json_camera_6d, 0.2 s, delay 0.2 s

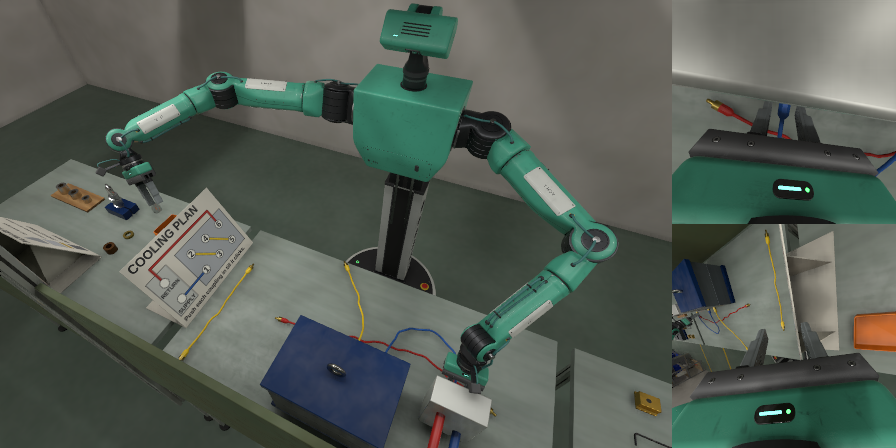R -603 -77 1136, 35 88 33, -77 7 63, 50. L 342 488 989, -15 86 48, -91 -31 29, 34. Base. Camera 1138, -2 -67 -74
{"right": {"position": [-0.603, -0.077, 1.136], "rotation": [-0.531, 0.476, -0.701, -0.771, 0.071, 0.633], "gripper": 0.050}, "left": {"position": [0.342, 0.488, 0.989], "rotation": [-0.398, 0.395, -0.828, -0.906, -0.313, 0.286], "gripper": 0.034}, "base": [0.000, 0.000, 0.000]}

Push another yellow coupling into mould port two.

{"right": {"position": [-0.603, -0.076, 1.136], "rotation": [-0.531, 0.477, -0.700, -0.770, 0.072, 0.633], "gripper": 0.050}, "left": {"position": [0.342, 0.458, 0.984], "rotation": [-0.397, 0.394, -0.829, -0.906, -0.313, 0.285], "gripper": 0.034}, "base": [0.000, 0.000, 0.000]}
